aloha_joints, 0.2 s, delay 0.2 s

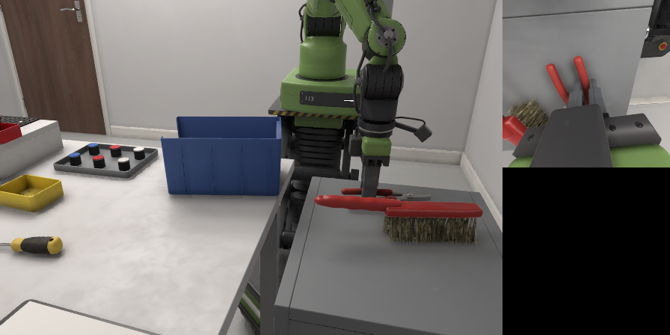R joints -3 64 33 97 31 21 90, 419 146 3, -1 0 -100, -99 -12 1, 13. Torso joints 180. Camera 1198 106 380, -88 -24 -40, -26 97 -1
[-0.055, 1.113, 0.573, 1.693, 0.543, 0.360, 1.577, 0.14, 0.180]

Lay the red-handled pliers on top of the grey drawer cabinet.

[-0.060, 1.139, 0.564, 1.685, 0.538, 0.337, 1.575, 0.29, 0.180]
